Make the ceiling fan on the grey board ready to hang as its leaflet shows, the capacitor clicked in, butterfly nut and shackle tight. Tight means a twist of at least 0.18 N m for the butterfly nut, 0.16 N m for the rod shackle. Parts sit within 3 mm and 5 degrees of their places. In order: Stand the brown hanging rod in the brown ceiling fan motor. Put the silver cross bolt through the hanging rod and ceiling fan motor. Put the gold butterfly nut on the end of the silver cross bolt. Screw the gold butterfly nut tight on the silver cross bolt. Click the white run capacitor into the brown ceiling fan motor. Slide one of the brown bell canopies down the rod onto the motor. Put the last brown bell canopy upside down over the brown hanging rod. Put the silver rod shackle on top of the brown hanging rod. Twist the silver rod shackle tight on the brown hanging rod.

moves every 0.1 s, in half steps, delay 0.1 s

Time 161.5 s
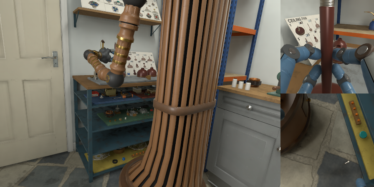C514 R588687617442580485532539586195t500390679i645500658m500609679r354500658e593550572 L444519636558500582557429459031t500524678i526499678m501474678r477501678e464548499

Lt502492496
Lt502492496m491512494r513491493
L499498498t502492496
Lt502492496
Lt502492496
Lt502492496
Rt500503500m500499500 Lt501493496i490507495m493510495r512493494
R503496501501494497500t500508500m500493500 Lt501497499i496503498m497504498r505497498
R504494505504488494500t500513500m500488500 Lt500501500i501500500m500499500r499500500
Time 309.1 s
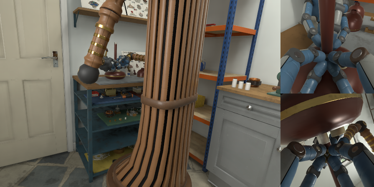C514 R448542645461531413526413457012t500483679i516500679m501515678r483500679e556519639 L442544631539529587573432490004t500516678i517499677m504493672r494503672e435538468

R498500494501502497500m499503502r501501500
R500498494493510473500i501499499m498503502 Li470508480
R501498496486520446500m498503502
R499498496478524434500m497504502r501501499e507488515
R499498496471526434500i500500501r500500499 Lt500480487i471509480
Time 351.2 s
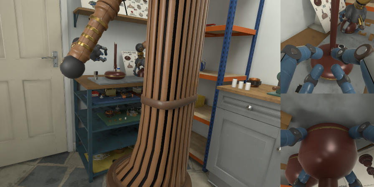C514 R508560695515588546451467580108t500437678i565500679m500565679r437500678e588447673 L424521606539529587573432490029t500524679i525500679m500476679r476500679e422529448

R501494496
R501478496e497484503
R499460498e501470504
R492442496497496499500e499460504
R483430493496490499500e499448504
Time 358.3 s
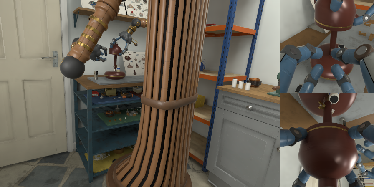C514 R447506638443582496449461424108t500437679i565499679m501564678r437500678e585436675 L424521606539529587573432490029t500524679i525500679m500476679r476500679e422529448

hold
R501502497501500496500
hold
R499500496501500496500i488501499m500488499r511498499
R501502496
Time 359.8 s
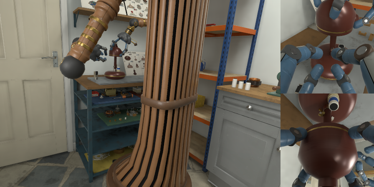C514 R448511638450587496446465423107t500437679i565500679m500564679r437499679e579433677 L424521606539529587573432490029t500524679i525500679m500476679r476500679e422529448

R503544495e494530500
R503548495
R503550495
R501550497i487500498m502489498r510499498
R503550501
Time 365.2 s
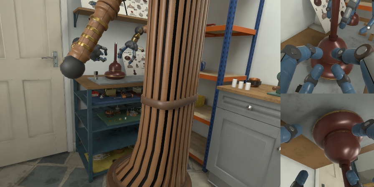C514 R468527653461592495432468434127t500426679i573500679m500573679r426500679e593433672 L424521606539529587573432490029t500524679i525500679m500476679r476500679e423529448

R576512582495526479500e522470490
R576512582497526480500e516476492 Le499504504
R579514579499526479500e514482491
R580510576499526479500e512480492
R576504576498526482500e510476492
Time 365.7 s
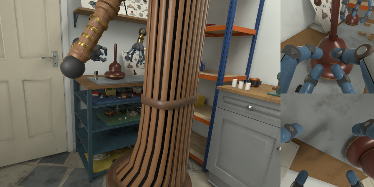C514 R489531676479598498413480454127t500426679i573500679m500573679r426500679e601425669 L424521606539529587573432490029t500524679i525500679m500476679r476500679e422529448

R574502574498526482500e505480496 Le501494502
R570502576500526481500e500490500
R570502578501526483500e496492501
R574506576499526485500e499492498
R577504573500526487500e505492496
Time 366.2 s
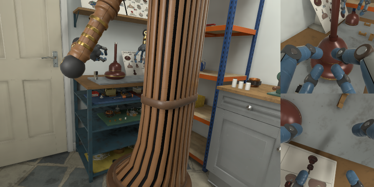C514 R510532698495600498403495478127t500426679i573500679m500573679r426500679e604421667 L424521606539529587573432490029t500524679i525500679m500476679r476500679e423528448

R574500568501524491500e511498494
R564500559503520495500
R556504547503518497500
R545506533504514499500
R530514521503508501500
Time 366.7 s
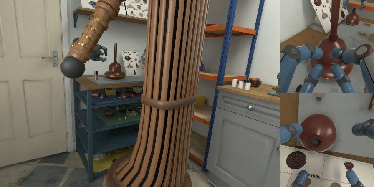C514 R529534716501600499400501499127t500426679i573500679m500573679r426500679e608421664 L424521606539529587573432490029t500524679i525500679m500476679r476500679e423529448

R516516511503504501500
R508508504e500500500
R501500497502502499500
R499496496
hold
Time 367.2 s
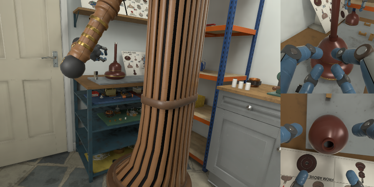C514 R534537720500600500400500504127t500426679i573500679m500573679r426500679e610423664 L424521606539529587573432490029t500524679i525500679m500476679r476500679e423528448

R501502496t500497500i504500500m500504500r497500500
R500518494
R500532494m500503500
R501538496
R501538496
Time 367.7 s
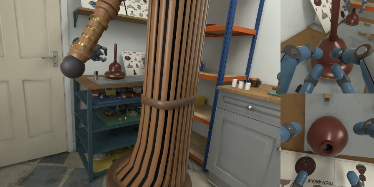C514 R534541719500600500400500504133t500424679i576500679m500576679r424500679e610426664 L424521606539529587573432490029t500524679i525500679m500476679r476500679e423529448

R500536494e493520504
R501536496
R501536497
R499536498
R500534500
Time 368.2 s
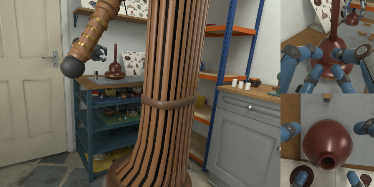C514 R534552719501600500400501504133t500424679i577500679m500576679r424500679e608433665 L424521606539529587573432490029t500524679i525500679m500476679r476500679e423529448

R500534500
R501528496e489516506
R500518494
hold
R499498496
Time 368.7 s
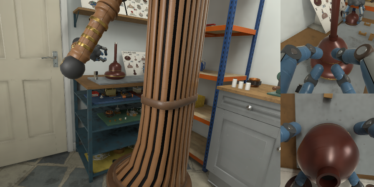C514 R534561719501600500400501504133t500424679i577500679m500576679r424500679e606438666 L424521606539529587573432490029t500524679i525500679m500476679r476500679e422529448

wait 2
Rt500505500i495500500m500496500r505500500
Rm500495500
Rt500505500i495500500m500495500r505500500
Rt500505500i495500500m500495500r505500500
Rt500505500i495500500m500495500r505500500
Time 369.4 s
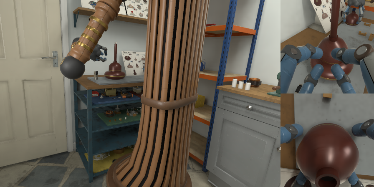C514 R534561719501600500400501504124t500428679i572500679m500572679r428500679e606438666 L424521606539529587573432490029t500524679i525500679m500476679r476500679e422529448

Rt500505500i495500500m500495500r505500500
Rt500505500i495500500m500495500r505500500
Rt500505500i495500500m500495500r505500500
Rt500505500i495500500m500495500r505500500
Rt500499500i495500500m500499500r500501500
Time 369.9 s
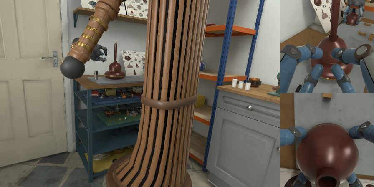C514 R534561719500600500400500504110t500436679i565500679m500566679r435500679e606438666 L424521606539529587573432490029t500524679i525500679m500476679r476500679e422529448

Rt500502500i497500500m500496500r504500500
Rt500506499i492500499m500491499r509500499
Rt500510498i488500498m500486498r514500498
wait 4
Rt500508499
hold
hold
R501478497 L508488485499504492500t500505500i504500500m500495500r495500500
R501456497 L516478472496510482500t500510500i510500500m500490500r490500500
R497436492 L518468460495514472500t500515500i515500500m500485500r485500500
R490428484496500499500e498456501 L520462453493516466500t500517500i517500500m500482500r482500500
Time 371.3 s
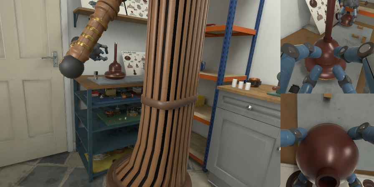C514 R534555719500600500400500504107t500437679i564500679m500564679r436500679e608436665 L427517602546527585566425488042t500532679i531500679m500470679r470500678e422529446

R464436457485498499500e480468511 L526456440493520460500t500517500i518500500m500481500r481500500
R441450431476496498500e466486518 L533450430491522454500t500517500i519500500m500481500r481500500
R432462417474494498500e462494519 L537446427488520451500t500517500i519500500m500481500r481500500
R431466414473494501500e462504519 L539444428488520451500t500518500i519500500m500482500r481500500
R435464412472494505500e473506513 L538444430488516458500t500518500i518500500m500482500r482500500
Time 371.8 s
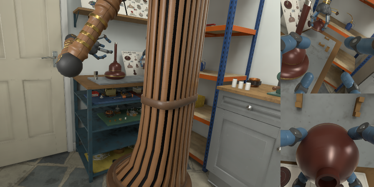C514 R521541703502599484400502501107t500437679i564500679m500564679r436500679e603428667 L436504585567511574528405488098t500559679i558500679m500442679r442500678e422526440

R438466409473494509500e477512512 L535450435489510466500t500517500i518500500m500482500r482500500e499474452
R439466407474494511500e484520508 L532458445489502474500e476454434
R435464408475494513500e485526507 L526466453492498482500e467438427
R437464405473494515500e489530506 L520476464494496487500e471440438
R437464405473494520500e494534502 L513482475495494491500e478450455
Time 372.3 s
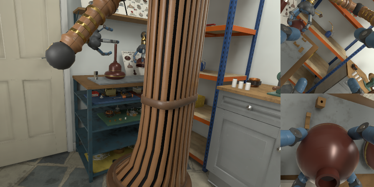C514 R504531678495592461400493496107t500437679i564500679m500564679r436500679e599430670 L445492571570500571503400498137t500579679i578500679m500422679r422500679e420516423

R439464407473496522500e502542499 L508490487e486472477
R444464409474496523500e507550496 L504496494499500498500e494494496
R448464408475498527500e512556492 L501500497e499502503
R449466405473500528500e516566486
R452466402472500530500e519576481
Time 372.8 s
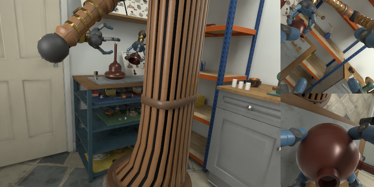C514 R487521653478578442404471497107t500437679i564500679m500564679r436500679e600440669 L446490569569500573500400500137t500579679i579500679m500421679r421500678e417508417

R456466401472502530500e520580477
R458464400473504532500e520582472
R458460400473504532500e520590466
R461458397473506532500e520594459
R465456396471508533500e523600450
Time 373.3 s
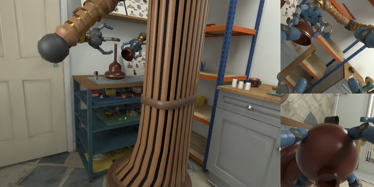C514 R475510625458553426416446509107t500437679i564500679m500564679r436500679e606460662 L446490568569500572500400500137t500579679i579500679m500421679r421500678e417509417

R468458399471512533500e522606440
R468458403471514533500e518606433
R470456405472514530500e512600430
R472454410473514526500e508590430
R478458421478514522500e506574437
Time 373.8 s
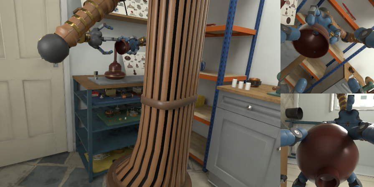C514 R466498599439518423437430533107t500437679i563500679m500564679r436500679e611486647 L446490568569500572500400500137t500579679i579500679m500421679r421500678e417509417

R484466434482512516500
R490474451487508511500
R492482465491506510500
R497490480
hold
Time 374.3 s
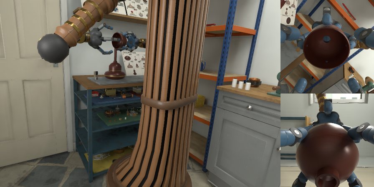C514 R461490585432500427449428548107t500437679i563500679m500564679r436500679e613500634 L446490568569500572500400500137t500579679i579500679m500421679r421500678e417509417

hold
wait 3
R503500497
L504500499
R502500499
L502498499
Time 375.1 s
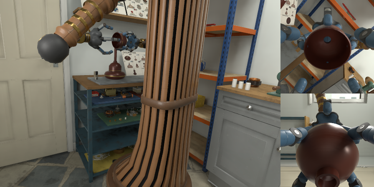C514 R462490584432500427449428548107t500437679i563500679m500564679r436500679e613501633 L446490568569500572500400500137t500579679i579500679m500421679r421500678e417509417

hold
L503498501
L511498509e478486503
Rm499488498r512499498 L523496520e459476510
L527496525e463484517
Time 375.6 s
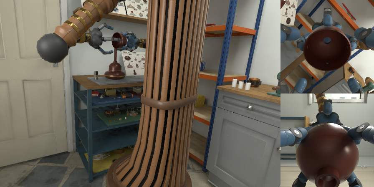C514 R462490585432500427449428547107t500437679i563500679m500564679r436500679e613501633 L447490570569500572500400500137t500579679i579500679m500421679r421500678e415508417

L528496527e474500523
L528496527
L528496527
L525498523
L522500516
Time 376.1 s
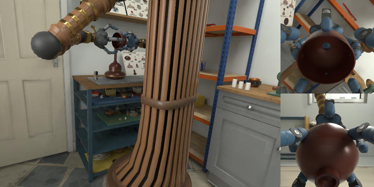C514 R462490585432500427449428548107t500437679i563500678m500564679r436499679e613501633 L454489578569500572500400500138t500579679i579500679m500421679r421500678e407506424

L513500506
hold
hold
hold
hold
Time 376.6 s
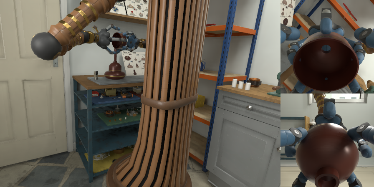C514 R462490585432500427449428547107t500437679i563500678m500564679r436499679e613501633 L457489580569500572500400500138t500579679i579500679m500421679r421500678e406507426

Lt500495500i495500500m500505500r506500500
hold
Lm500505500
Lt500496500i495500500m500505500r505500500
Lt500496500i495500500m500505500r505500500
Lt500496500i495500500m500505500r505500500
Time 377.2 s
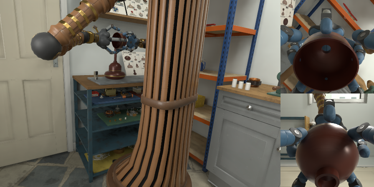C514 R462490585432500427449428548107t500437679i563500678m500564679r436499679e613501633 L457489580569500572500400500127t500573679i574500679m500427679r427500678e406507426

Lt500495500i495500500m500505500r505500500
Lt500495500i495500500m500505500r505500500
Lt500495500i495500500m500505500r505500500
Lt500495500i495500500m501500500r505500500
Lt500495500i495500500m500499500r505500500
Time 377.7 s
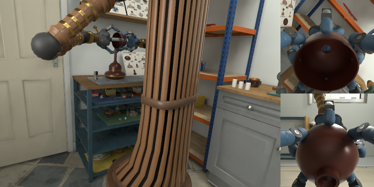C514 R462490585432500427449428548107t500437679i563500678m500564679r436499679e613501633 L457489580569500572500400500114t500566679i566500679m500432679r434500679e406507426

Lt500495500i500500499r499500500
Lt500499500i499500500m500501500r501500500
Lt500497499i494500499m500507499r506500499
Ri489499499r512501498 Lt500494499i488500499m500512499r512500499
Lt500491498i486500498m500514498r514500498
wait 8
Rt500504499i494499499m500494499r506500499
Rt500501500i499500500m500499500r501500500
Rt500499500i501500500m500501500r499500500
Rt500498500i502500500m500502500r499500500
Rt500498500i502500500m500502500r498500500
Rt500497500i503500500m500503500r497500500
Rt500492500i508500500m500508500r492500500
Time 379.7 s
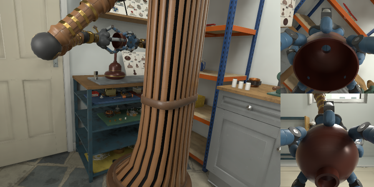C514 R462490585432500427449428548112t500434679i566500679m500567679r434499679e613501633 L457489580569500572500400500108t500561679i564500679m500433679r436500679e406507426

Rt500487500i513500500m500513500r487500500
Rt500489500i512500500r489501500
hold
hold
Rt500499500r499500500
hold
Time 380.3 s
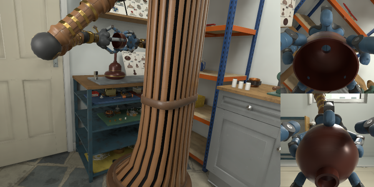C514 R462490585432500427449428548139t500421679i580500679m500580679r421500679e613501633 L457489580569500572500400500108t500561679i564500679m500433679r436500679e406507426

hold
R508500504 L498498494
R520500515 L492498488
R530500528 L485498482
R539502535e533488478 L484500476
R542500538500500500500e532486481 L487500481
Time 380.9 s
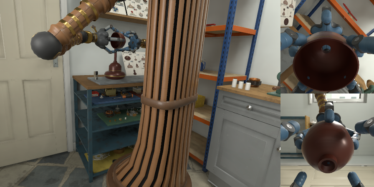C514 R466490589431500427449428548139t500420679i580500679m500580679r420500679e616500630 L454489577569500573500400500108t500561679i564500679m500433679r436500679e407506424

R539498542e528488482 L494500489
R527498531e517494488
R513498515e505498496
Re499500503
hold
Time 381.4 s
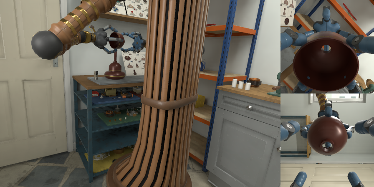C514 R474490597431500427449429548139t500420679i580500679m500580679r420500679e623497626 L453489576569500572500400500108t500561679i564500679m500433679r436500679e409506422

L501498497
hold
L499498498501500502500
L484492503501506508500
L465486510499512515500
L449484517496518525500e425472559
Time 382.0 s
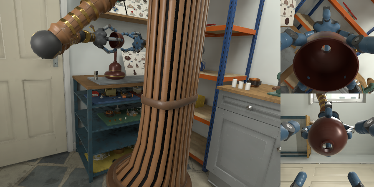C514 R474490597431500427449428548139t500420679i580500679m500580679r420500679e623497626 L451489576570502571502400500108t500561679i564500679m500433679r436500679e406505423

L443480525496524531500
L450476534494524534500
L465474539493524536500
L477474544494524540500
L486470553495524542500
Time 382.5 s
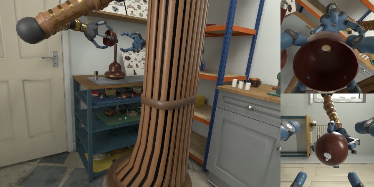C514 R473490597431500427449429548139t500420679i580500679m500580679r420500679e623498626 L438484583580528554532405502108t500561679i564500679m500433679r436500679e380489444

L495468561493524542500
L501466567494526544500e435362638
L509464571493528547500
L517462575493528549500
L522460577492530551500
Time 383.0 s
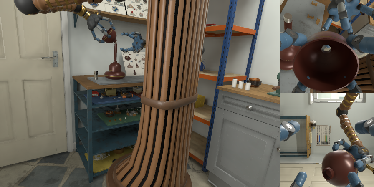C514 R473490597431500427449429548139t500420679i580500679m500580679r420500679e623497626 L436477600571563530567426494108t500561679i564500679m500433679r436500679e360453480

L524460578493530553500
L528462577493530555500t500493499i487498498m501513499e544362656
L530464576495528554500e566374653
L527464575494526553500e580402644
L525470570494526551500
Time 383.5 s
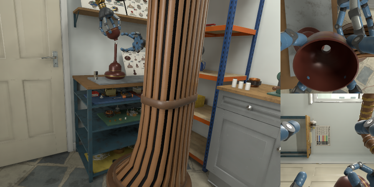C514 R474490597432500427449429548139t500420679i580500679m500580679r420500679e623497626 L441468622537592508590465475108t500561679i564500679m500433679r436500679e368416524

L520480559496522546500
L513492546498516539500
L504512526500508525500
L498526507500504513500
L495520497
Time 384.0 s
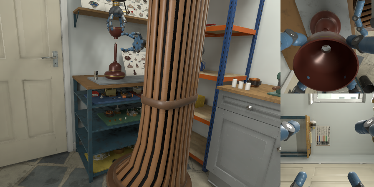C514 R474490598432500427449428548139t500420679i580500679m500580679r420500679e623497626 L446464637502600500591498459108t500561679i564500679m500433679r436500679e388401549

hold
Lm500513498r513499498
hold
L501500497
L501500497501500502500
